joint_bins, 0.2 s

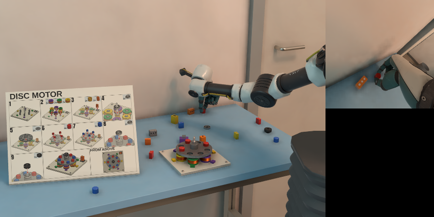R joints 40 45 40 -3 -79 98, 395 -755 20, 15 -10 -98, -54 -84 0, 6, tips 15 32 124, 16 61 126, 6 43 68, -10 40 60, -21 40 54. Torso joints 301. Base. Camera 523 1284 781, 2 -94 -35, -100 -2 -1

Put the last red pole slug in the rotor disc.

125 130 136 131 122 127 0 129 128 128 128 128 128 128 128 127 128 129 127 128 129 127 128 128 128 128
